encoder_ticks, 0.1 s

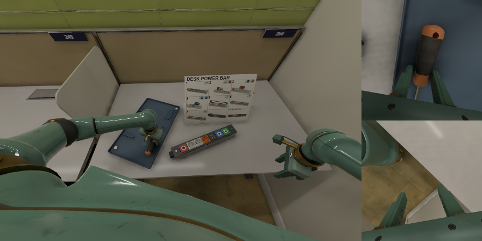R joints 36 67 -52 122 96 -104 7, 346 -320 923, 0 0 -100, 96 -26 0, 58. L joints 40 45 -71 94 81 -90 -110, 374 255 774, -8 1 -100, 8 100 0, 34. Torso joints 397. Base. Head 16 54. Camera 116 20 1424, 56 16 -81, 27 -96 0
2457,2806,1457,3440,3145,861,2131,58,2507,2556,1239,3117,2965,1027,797,34,397,0,0,2048,2227,2667

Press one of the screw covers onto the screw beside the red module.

2457,2806,1457,3440,3145,861,2131,58,2527,2580,1243,3163,3000,990,838,42,398,0,0,2048,2228,2667
